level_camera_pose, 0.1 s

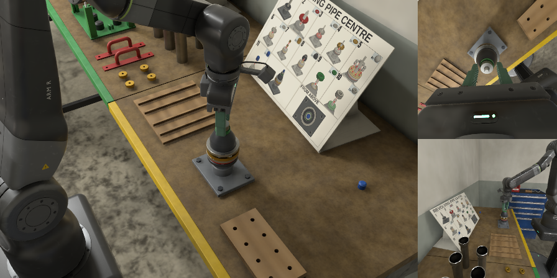R 18 650 726, -1 100 0, -19 0 -98, 41. Base. Camera 809, -1 69 72, 100 2 0
R504662432499600500481500402041 B500500500

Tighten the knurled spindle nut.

R504663432499600500481500402001
